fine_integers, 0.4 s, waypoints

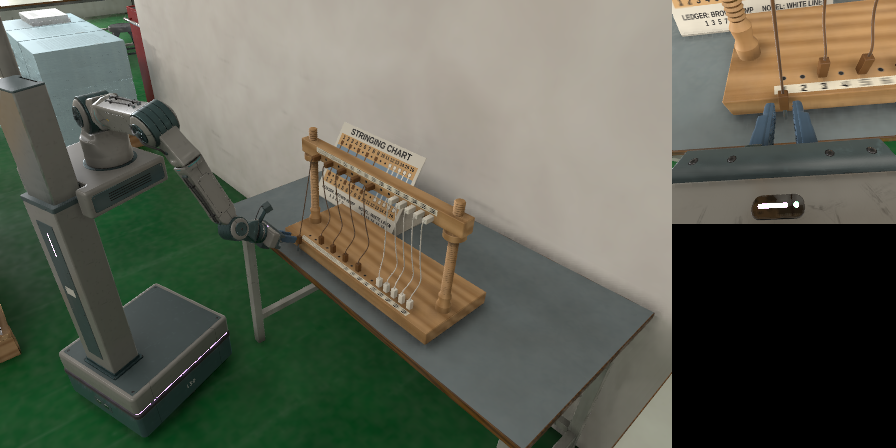R 226 -586 79, 81 -28 -52, -33 -94 0, 20. Base. Camera -797 -1377 977, 71 43 -55, 52 -86 0
22570,-58578,7895,25704,-4413,14433,2000,0,0,0

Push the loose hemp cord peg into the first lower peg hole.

22516,-58491,7461,25507,-4328,14595,2000,0,-1,2
